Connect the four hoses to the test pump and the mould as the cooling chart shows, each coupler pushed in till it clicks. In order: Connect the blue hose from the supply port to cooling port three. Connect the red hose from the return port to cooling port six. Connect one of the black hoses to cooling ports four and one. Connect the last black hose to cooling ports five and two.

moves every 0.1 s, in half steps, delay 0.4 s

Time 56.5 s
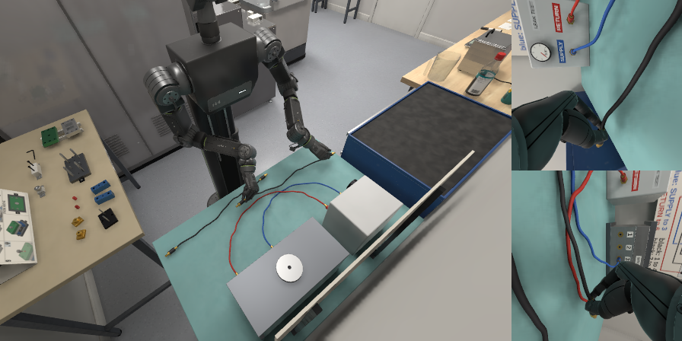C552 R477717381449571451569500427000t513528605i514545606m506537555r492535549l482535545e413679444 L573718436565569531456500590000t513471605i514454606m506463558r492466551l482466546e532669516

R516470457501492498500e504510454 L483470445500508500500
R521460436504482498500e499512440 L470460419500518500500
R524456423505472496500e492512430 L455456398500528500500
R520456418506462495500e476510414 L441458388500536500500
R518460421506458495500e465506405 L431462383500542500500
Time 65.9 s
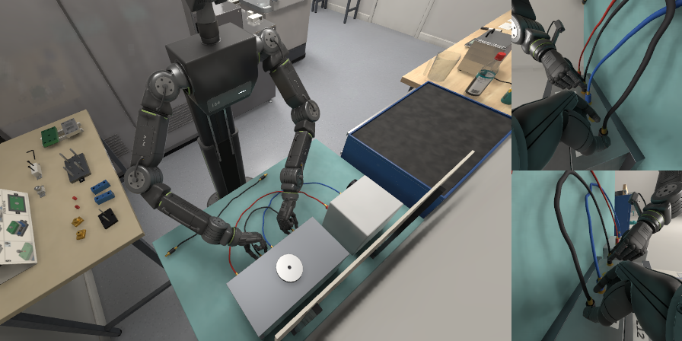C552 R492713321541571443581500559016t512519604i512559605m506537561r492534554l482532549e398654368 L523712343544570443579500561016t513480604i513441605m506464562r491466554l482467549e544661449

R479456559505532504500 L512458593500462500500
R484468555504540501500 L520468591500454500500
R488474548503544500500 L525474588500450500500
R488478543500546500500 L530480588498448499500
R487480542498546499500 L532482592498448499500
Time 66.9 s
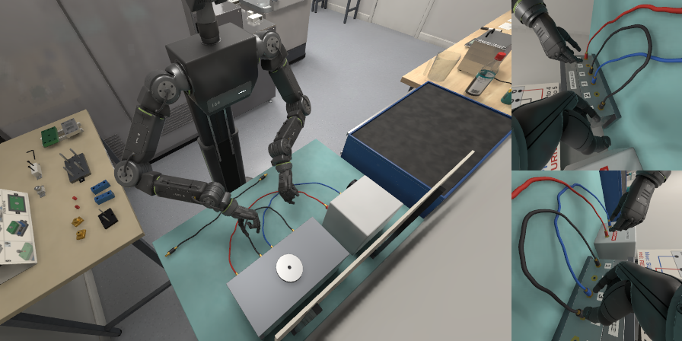C552 R485700338514576437597500522016t512520605i513559605m506537562r492534555l482532550e385658379 L529700374563570468544501590015t513481605i513441605m506464563r491466555l482467550e540673477

R487498545497546500500 L537496596501448498500e426522565
R489500546497546500500 L535498595501448498500e405524562
R488502543496546502500e542542572 L535500595501448498500e392520557
R491502543496544502500 L533502591501448498500e384516547
R491504540496544502500e551534576 L534504586501448498500e380510536
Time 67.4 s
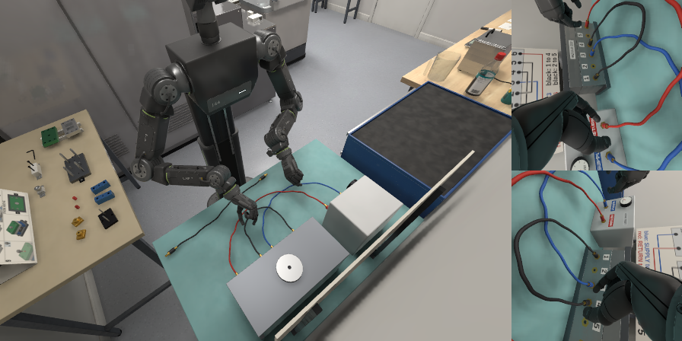C552 R482698347494575434600500490016t512520605i513559605m506537562r492534555l482532550e389670395 L536698394570571491511501599015t513481605i513441605m506464563r491466555l482467550e531677491

R492504539496546502500e559534592 L532506582501448498500e389506523
R492506539498546503500e564530596 L529508576501448498500e402502513
R491508536498544503500 L526508570503448500500e408498500
R494512533498544503500e564516576 L523510564503450500500e409498486
R496512526498542503500e566510575 L520512554503452500500e418496477
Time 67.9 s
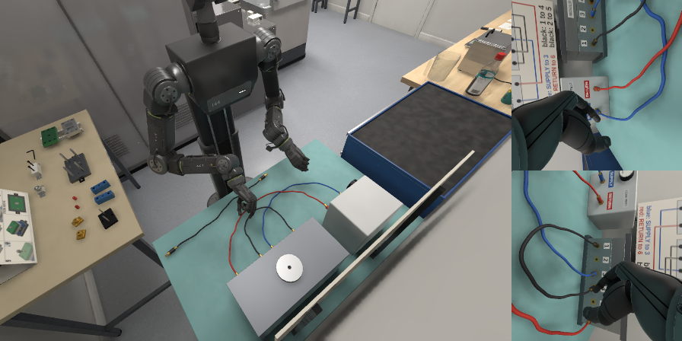C552 R479698354475573437593499463016t512520605i513559605m506537562r492534555l482532550e396676407 L543699410569571514479501598015t513481605i513441605m506464563r491466555l482467550e514680500

R496514522498540503500e568506579 L516514546501454498500
R496516519498534503500e562500572 L513516539500462500500
R497520518498524503500e548498560 L511520533500470500500
R498520513498516503500e529498541 L508518523500482500500
Re515498523 L505512514
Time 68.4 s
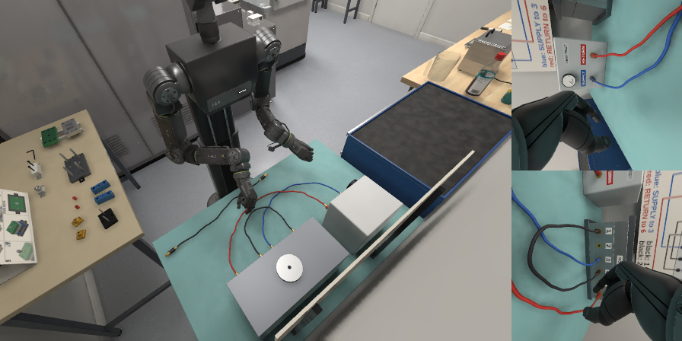C552 R477700360456572447577500436016t512520605i513559605m506537562r492534555l482532550e408681423 L548700424560571537447500585015t513481605i513441605m506464563r491466555l482467550e496679500

R499506504
L499502502500498500500
L497500500
hold
hold
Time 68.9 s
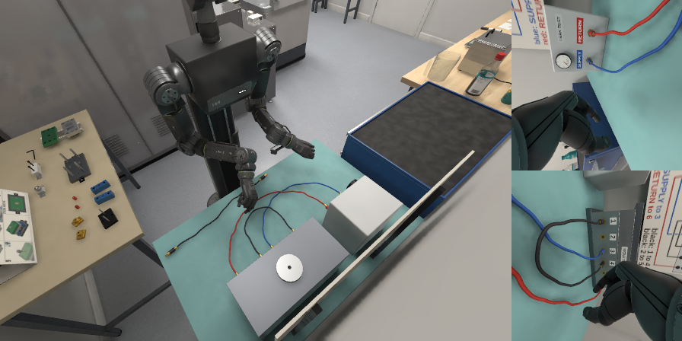C552 R476703363447571453567500425016t512520605i513559605m506537562r492534555l482532550e418681435 L550704429553571546434500575015t513481605i513441605m506464563r491466555l482467550e490679498

hold
R497500500
R496500499 L498500499
hold
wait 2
R500500500 L499498502
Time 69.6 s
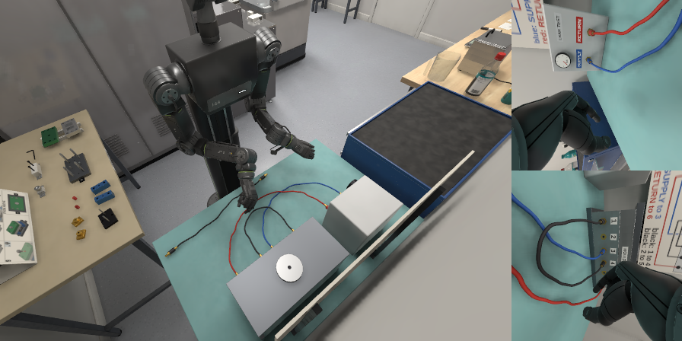C552 R476704363447571453567500425016t512520605i513559605m506537562r492534555l482532550e418681435 L550704429552571546433500575015t513481605i513441605m506464563r491466555l482467550e490679498

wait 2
B498494500
B495483501
B492471501
R487500498 L487496498501500498500 B489460501
B487451502
L494498498 B485444502
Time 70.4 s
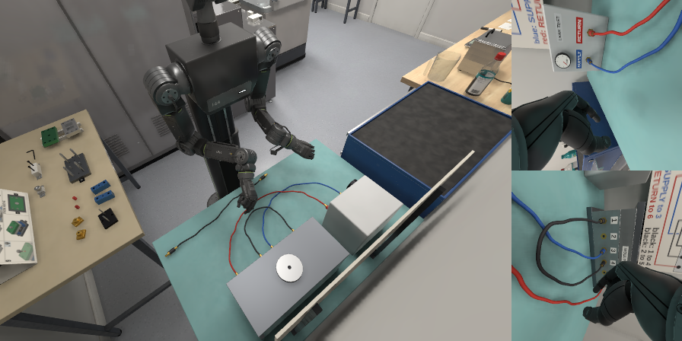C552 R476704363447570453567500425016t512520605i513559605m506537562r492534555l482532550e417681434 L550704429552572546434500575015t513481605i513441605m506464563r491466555l482467550e489679498

B483440502
B483438502
B483438502
B484441502
B485447502
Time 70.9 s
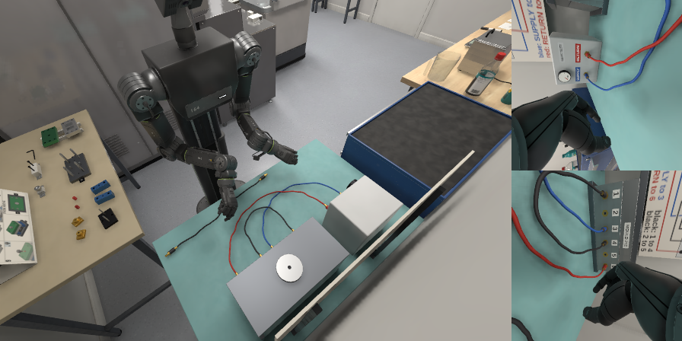C552 R454704355447571453567500426016t512520605i513559605m506537562r492534555l482532550e395681426 L528704422552571547433500574015t513481605i513441605m506464563r491466555l482467550e468679490

B487454502
B490464502
B493475501
B497487500
hold
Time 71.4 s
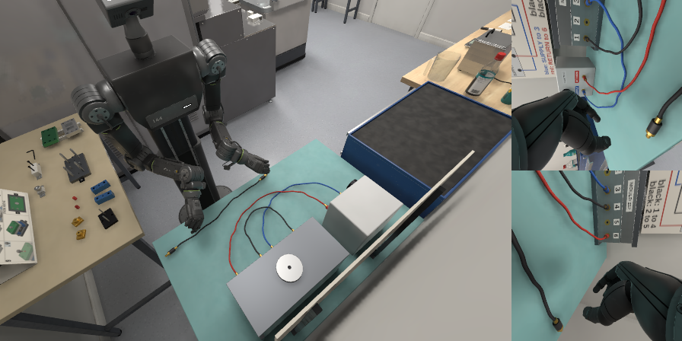C552 R424704343448571452568500426016t512520605i513559605m506537562r492534555l482532550e365681415 L497704411552571547433500574015t513481605i513441605m506464563r491466555l482467550e437679479

hold
hold
hold
hold
R488514493 L502512507
